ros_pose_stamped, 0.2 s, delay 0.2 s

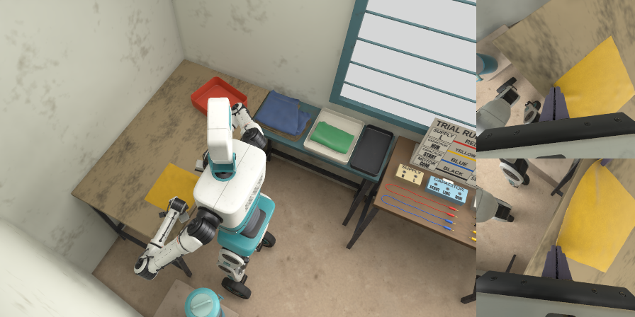R 308 -127 831, 26 9 -96, 91 31 27, 2. L 313 110 832, 24 -14 -96, 83 -48 27, 2. Base. Camera -357 589 2596, 27 -45 -85, -89 -46 -4
right_pose: {position: {x: 0.3078, y: -0.1273, z: 0.8308}, orientation: {x: 0.579, y: 0.804, z: 0.112, w: 0.080}}
right_gripper: {position: 0.0019}
left_pose: {position: {x: 0.3131, y: 0.1102, z: 0.8324}, orientation: {x: 0.857, y: 0.496, z: 0.069, w: 0.120}}
left_gripper: {position: 0.0019}
base: {forward: 0.0000, left: 0.0000, turn_left: 0.000}

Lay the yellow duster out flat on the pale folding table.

right_pose: {position: {x: 0.3051, y: -0.1290, z: 0.8273}, orientation: {x: 0.550, y: 0.825, z: 0.111, w: 0.074}}
right_gripper: {position: 0.0299}
left_pose: {position: {x: 0.3102, y: 0.1123, z: 0.8276}, orientation: {x: 0.868, y: 0.479, z: 0.063, w: 0.116}}
left_gripper: {position: 0.0299}
